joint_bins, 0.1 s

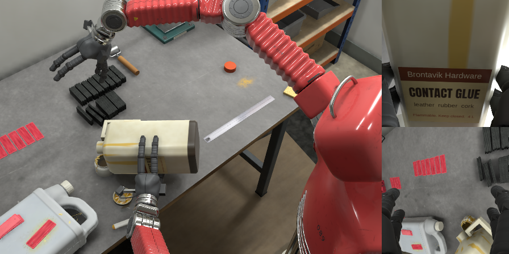R joints -52 138 45 58 -54 52 -30, 755 -428 266, 51 11 -85, -70 -51 -49, 126, tips 18 -74 147, 18 74 147, -18 74 147, -18 -74 147. L joints 95 0 -128 73 -111 -41 30, 522 -248 131, 0 -100 0, 12 0 99, 121, tips 18 68 147, 18 -69 147, -18 -68 147, -18 68 147. Torso joints 318. Camera 407 533 1206, 1 -64 -77, -100 -5 4

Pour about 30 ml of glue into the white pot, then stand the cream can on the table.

121 130 133 123 130 124 115 255 128 128 128 128 128 128 128 128 128 128 128 128 128 128 128 128 128 128 128 214 128 128 128 128 128 128 128 128 128 128 128 128 128
